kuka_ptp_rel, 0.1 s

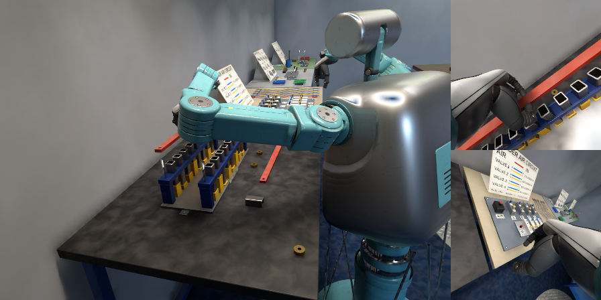R joints 105 57 -56 115 -112 110 -115, 518 -304 222, -1 0 -100, 94 -34 -1, 28, tips 15 17 124, 15 76 126, 6 44 74. L joints 133 67 -104 109 -110 86 -100, 559 381 170, 7 -9 -99, -79 -62 0, 9, tips 18 -30 107, 18 -62 108, 6 -45 63. Torso joints 199. Base. Camera -343 810 502, 77 -50 -39, -57 -82 -8

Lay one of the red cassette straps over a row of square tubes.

R: GRIP(27.7)
L: PTP_REL {A1 0.11, A2 0.47, A3 0.17, A4 0.97, A5 0.01, A6 0.44, A7 0.38}
L: GRIP(0.0)
